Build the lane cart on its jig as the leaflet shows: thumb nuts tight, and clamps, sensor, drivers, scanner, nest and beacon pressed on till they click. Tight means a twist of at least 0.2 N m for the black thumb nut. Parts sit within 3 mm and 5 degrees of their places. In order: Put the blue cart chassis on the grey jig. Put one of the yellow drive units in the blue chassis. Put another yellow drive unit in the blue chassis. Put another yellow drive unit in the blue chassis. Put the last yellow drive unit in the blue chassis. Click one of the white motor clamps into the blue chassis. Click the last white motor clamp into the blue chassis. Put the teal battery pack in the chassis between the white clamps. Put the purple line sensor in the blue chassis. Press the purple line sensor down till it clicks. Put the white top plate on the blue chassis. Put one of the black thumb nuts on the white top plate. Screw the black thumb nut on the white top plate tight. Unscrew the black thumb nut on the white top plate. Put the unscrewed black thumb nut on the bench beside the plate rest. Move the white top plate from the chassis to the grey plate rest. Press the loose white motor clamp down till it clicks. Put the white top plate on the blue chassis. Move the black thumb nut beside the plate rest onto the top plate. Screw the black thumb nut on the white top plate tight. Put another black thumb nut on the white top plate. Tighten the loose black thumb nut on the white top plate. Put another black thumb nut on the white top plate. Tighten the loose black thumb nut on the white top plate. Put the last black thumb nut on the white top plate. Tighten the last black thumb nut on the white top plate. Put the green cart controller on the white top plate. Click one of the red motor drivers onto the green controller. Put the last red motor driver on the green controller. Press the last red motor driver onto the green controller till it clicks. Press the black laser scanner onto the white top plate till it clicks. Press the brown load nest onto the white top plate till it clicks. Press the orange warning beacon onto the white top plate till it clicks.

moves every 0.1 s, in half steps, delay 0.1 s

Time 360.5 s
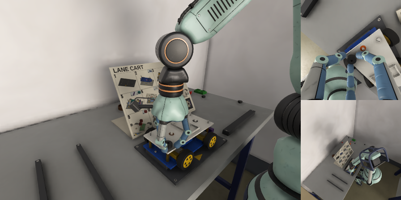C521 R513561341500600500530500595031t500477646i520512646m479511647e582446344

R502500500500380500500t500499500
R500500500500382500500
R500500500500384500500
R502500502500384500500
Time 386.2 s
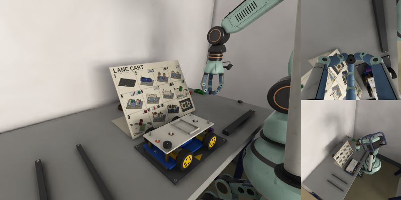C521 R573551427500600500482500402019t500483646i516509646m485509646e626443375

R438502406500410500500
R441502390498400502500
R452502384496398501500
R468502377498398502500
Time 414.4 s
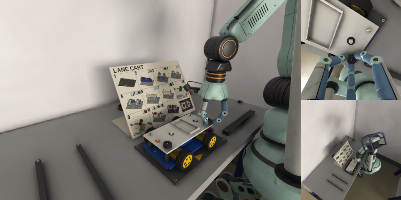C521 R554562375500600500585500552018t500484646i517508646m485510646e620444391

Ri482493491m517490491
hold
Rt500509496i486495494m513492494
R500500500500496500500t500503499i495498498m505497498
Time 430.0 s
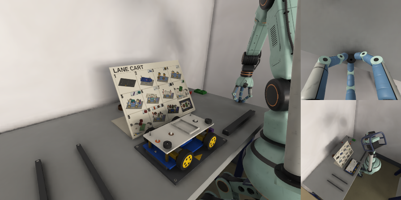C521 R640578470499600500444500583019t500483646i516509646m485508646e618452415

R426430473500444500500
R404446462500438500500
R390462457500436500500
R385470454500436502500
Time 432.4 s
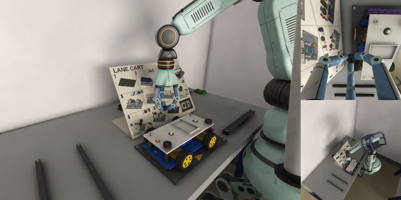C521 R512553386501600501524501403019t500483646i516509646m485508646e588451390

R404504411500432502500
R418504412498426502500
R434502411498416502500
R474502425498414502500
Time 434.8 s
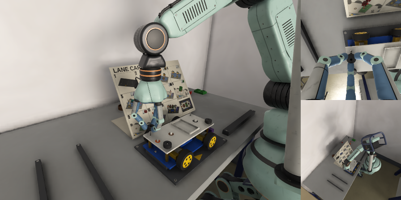C521 R501556356500600500600500508019t500483646i516509646m485508646e576456380

R497506505500488500500
R498504502
R500506500
R500508500
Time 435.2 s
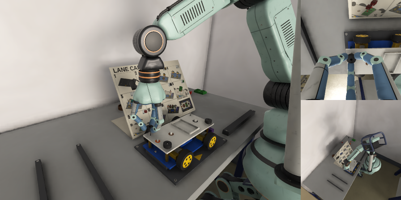C521 R500557357500600500599500515019t500483646i517509646m485509646e575457380

R500510500
R500510500
R500512500
R500512500
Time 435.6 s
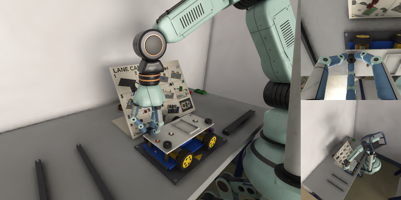C521 R500559357500600500599500515019t500483646i517509646m485509646e574457380

hold
Ri487493494m511492494
R500500500
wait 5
R500502500500546500500t500511494i486492493m513492493
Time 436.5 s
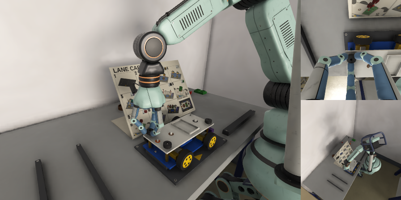C521 R500560357500600500599500515019t500484646i516509646m485509646e573458380

R500502500500594500500t500512494i485492492m514491492
R500500502500610500500
R500500502500612500500
R502502502500612500500
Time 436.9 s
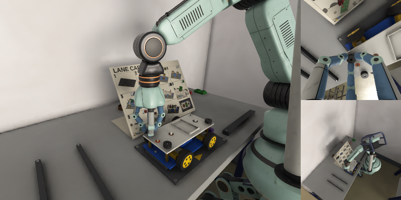C521 R500560357500600500587500451019t500484646i516509646m485509646e573458380

R502502502500614500500
R502500500500610500500
R502500500500610500500
R502502500500612500500
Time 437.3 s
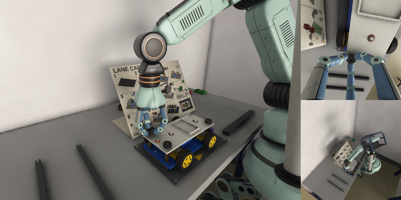C521 R500560357499600500522500402019t500484646i516509646m485508646e574457380

R502502500500614498500
R502500500500610498500
R502500500500612500500
R504502499500612502500
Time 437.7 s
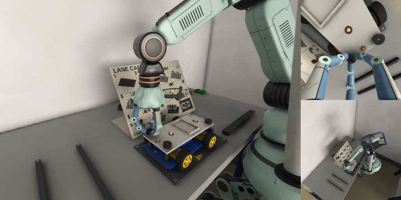C521 R500560357500600500441500420019t500484646i516510646m485508646e573458380

R502502498500610500500
R502500498500612500500
R502500498500614500500
R502502498500610500500
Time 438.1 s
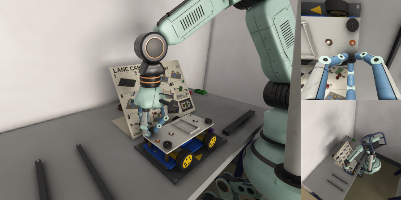C521 R500560357500600500400500490019t500484646i516510646m485509646e574457380

R500502498500612500500
R500500498500610500500
R500500498500610500500
R500502498500612500500
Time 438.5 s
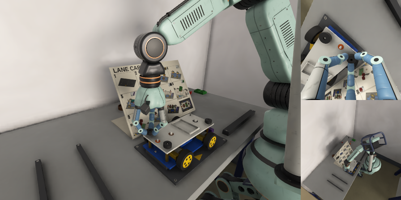C521 R501560357500600500427500568019t500484646i516510646m485509646e574457380

R500502498500612502500
R500500498500610502500
R500500498500614500500
R498502498500614500500
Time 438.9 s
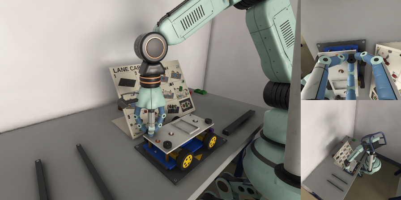C521 R500560356500600500502500600019t500484646i516510646m485509646e574457380

R498502500500612500500
R498500500500610500500
R498502500500604500500
R500502500502564500500
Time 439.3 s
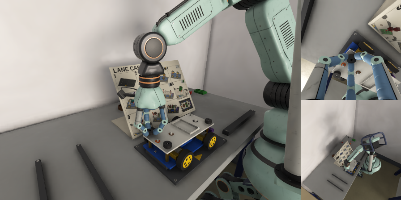C521 R500560356500600500576500565019t500484646i516510646m485509646e573458379

hold
R500502500500504500500
hold
R500500500500498500500t500509496i489493495m511493494
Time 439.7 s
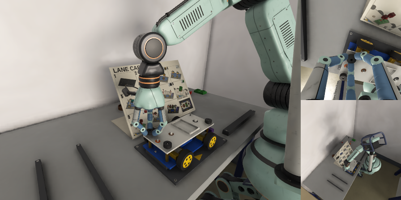C521 R500560356500600500587500549019t500484646i516509646m485509646e573458379

R500500500500494500500t500503499i496498499m504497499
R500502500500492500500t500499500i501501500m499501500
R500502500500488500500t500497500i503501500m497502500
R500502500500476500500t500496500i503502500m497502500
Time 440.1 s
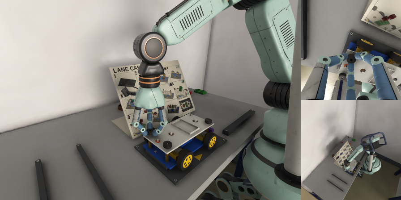C521 R500560356500600500585500553022t500482646i517511646m484509646e573458379

R500502498500440500500
R500500498500402500500t500497500i501500500m498501500
R502500500500386500500t500498500i501500500m498501500
R502500500500382500500t500498500
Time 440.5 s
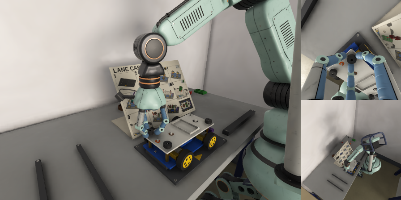C521 R500561356500600501546500589028t500478646i520512646m481511646e573458379

R502500500498382500500
R500500500498384498500
R500502500500380498500
R502502500500382500500
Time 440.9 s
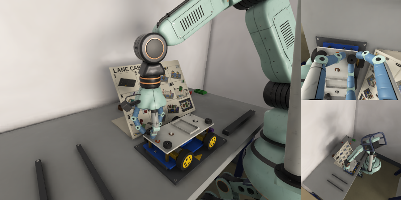C521 R500561356500600500459500591030t500477646i520512646m480512646e573458379

R502500502500384500500
R502500502500384500500
R500500502500384500500
R500500502500382500500
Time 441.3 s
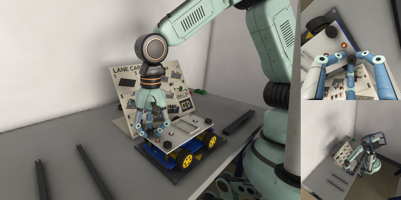C521 R501561357500600500403500525030t500477646i520512646m480512646e574457380

R500500502500384498500
R500500502500382498500
R498500502500384500500
R498500502500382500500
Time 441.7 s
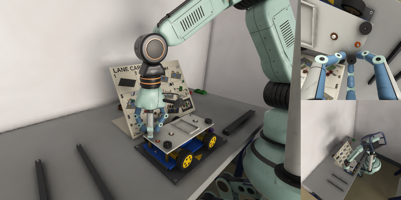C521 R501561357500600500419500441030t500477646i520512646m480512646e574457380

R500500500500382498500
R498500500500382498500
R498500500500382500500
R498500500500382500500
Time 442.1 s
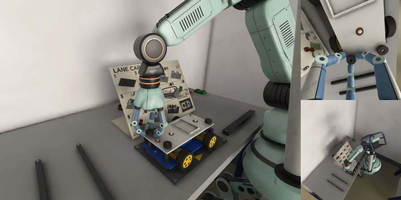C521 R500561357500600500495500400030t500477646i520512646m480512646e573458380

R498500500500384500500
R498500500500382500500
R500500498500384500500
R500500498500382500500
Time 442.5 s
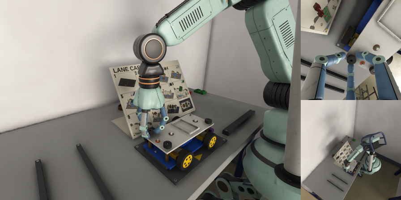C521 R500561357500600500575500434030t500477646i520512646m480512646e573458380

R500500498500382500500
R498500498500388500500
R500500498500434500500
R500500500500478500500
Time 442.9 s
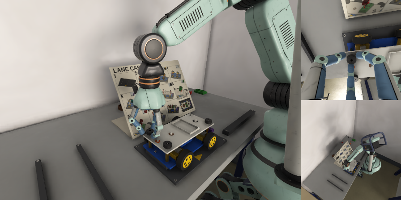C521 R500561356500600500600500509030t500477646i520512646m480512646e573458379

R500500500500496500500
hold
Rt500504500i496498500m504498500
R500500500500504500500
R500500500500508500500m504498500
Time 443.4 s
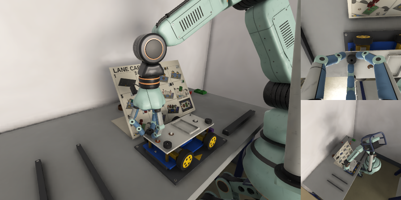C521 R500561356500600500599500514029t500478646i520511646m480511646e573458379

R500498500500510500500t500504500i501500500m504498500
R500498500500510500500i501500500m504498500
R500500500500514500500t500504501m499500500
R500500502500524500500t500501499i496498498m503498498
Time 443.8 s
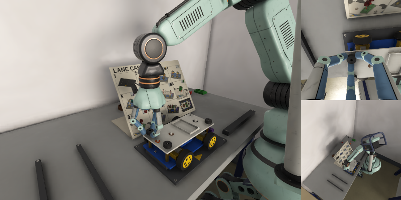C521 R500561356500600500600500507023t500482646i519511647m484510647e573458379

R500500502500558500500t500505497i491495496m508494495
R502500502500596500500t500506497i490495496m510493495
R502500502500612500500t500507497i490495496m511493495
R502500502500616500500t500509496i489495495m512492494
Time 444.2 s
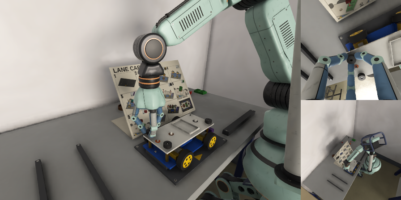C521 R500561357500600500593500464020t500483646i517509646m485509646e573458380

R502500502500616500500t500510495i488494494m514492492
R502500502500616500500t500511494i487493493m515491491
R502500502500618500500t500512494i486493493m516490491
R504500501500618500500t500511495
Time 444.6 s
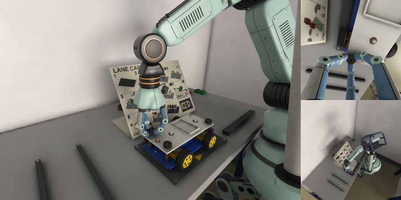C521 R500561357500600500531500405019t500484646i516509646m485509646e573458380

R504500501500616500500
R504500501500616500500
R502500498500616500500
R502500498500618500500
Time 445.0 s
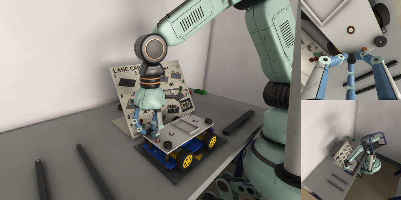C521 R500561357500600500446500416019t500484645i516509646m485509646e574457380

R502500498500616500500
R502500498500618500500
R503500496500616500500
R503500496500618500500
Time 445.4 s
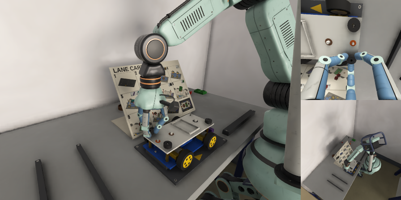C521 R501561357500600500401500488019t500484646i516509646m485509646e574457380

R500500498500616500500
R500500498500618500500
R498500498500616500500
R498500498500616502500
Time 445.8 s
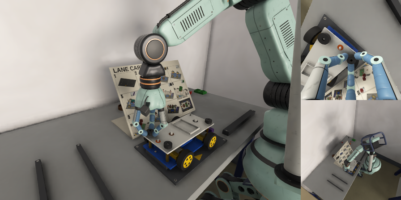C521 R501561357500600501428500570019t500484646i516509646m485509646e573458379

R498500498500618502500
R498500498500620500500
R496500499500618500500
R496500499500616500500
